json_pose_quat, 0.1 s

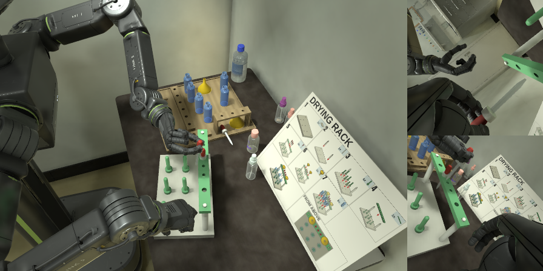R 396 -432 209, 0 0 -100, 93 37 0, 33, tips 13 17 105, 20 62 105, 5 62 105, -9 34 55, -18 33 50. L 490 -254 255, 87 -48 -9, 48 88 -1, 9, tips 13 -28 105, 20 -49 105, 6 -50 106, -8 -35 52, -18 -33 47. Base. Camera 383 -762 875, 15 65 -75, 97 -24 -1
{"right": {"position": [0.396, -0.432, 0.209], "rotation": [0.000, 0.560, 0.829, -0.001], "gripper": 0.033, "thumb": [0.013, 0.017, 0.105], "index": [0.020, 0.062, 0.105], "middle": [0.005, 0.062, 0.105], "ring": [-0.009, 0.034, 0.055], "little": [-0.018, 0.033, 0.050]}, "left": {"position": [0.490, -0.254, 0.255], "rotation": [0.651, 0.181, 0.717, -0.170], "gripper": 0.009, "thumb": [0.013, -0.028, 0.105], "index": [0.020, -0.049, 0.105], "middle": [0.006, -0.050, 0.106], "ring": [-0.008, -0.035, 0.052], "little": [-0.018, -0.033, 0.047]}, "base": [0.000, 0.000, 0.000]}

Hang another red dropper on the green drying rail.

{"right": {"gripper": 0.032, "ring": [-0.009, 0.034, 0.056]}, "left": {"position": [0.500, -0.275, 0.246], "rotation": [0.659, 0.188, 0.707, -0.175], "gripper": 0.000, "thumb": [0.013, -0.034, 0.103], "index": [0.019, -0.046, 0.104], "middle": [0.005, -0.046, 0.104]}}
